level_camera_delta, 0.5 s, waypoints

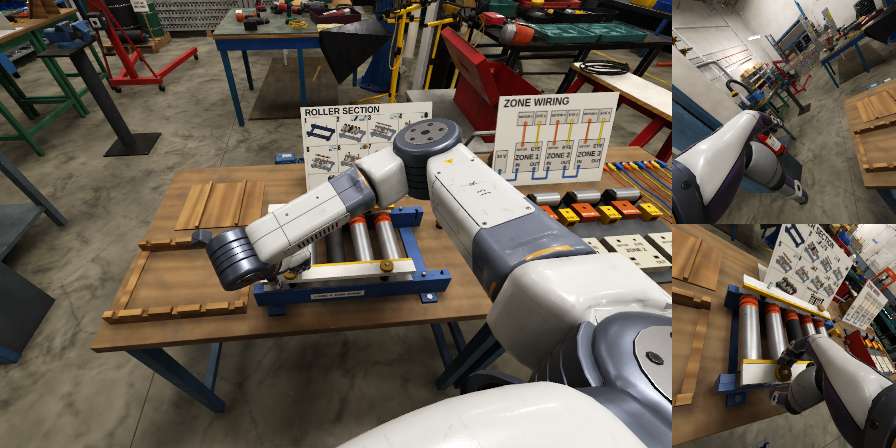R -108 530 350, 0 100 1, 45 -1 90, 40, tips 15 20 124, 24 73 125, 7 77 126, -10 40 66, -21 39 59. L -530 179 88, -19 91 37, 41 42 -81, 96, tips 15 12 123, 21 -106 124, 4 -106 125, -13 -107 122, -28 -104 102. Base. Camera 663, 0 73 69, 100 0 0

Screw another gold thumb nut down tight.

R498500493499510500484t500500500i499494499m499481494l500501499 L500500497500500500500 B500500500
